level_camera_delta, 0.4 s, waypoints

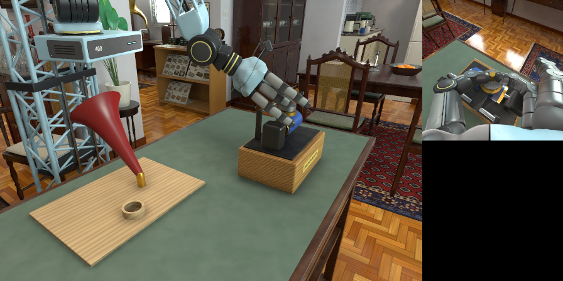R 217 231 770, 85 53 -7, -8 -1 -100, 6, tips 0 -16 157, 30 94 176, 0 13 160, -30 94 176. Base. Camera 446, 0 41 91, 100 1 0

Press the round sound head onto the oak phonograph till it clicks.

R499508500500499499494t500511494i500500501m500481489r500500500 B500500500
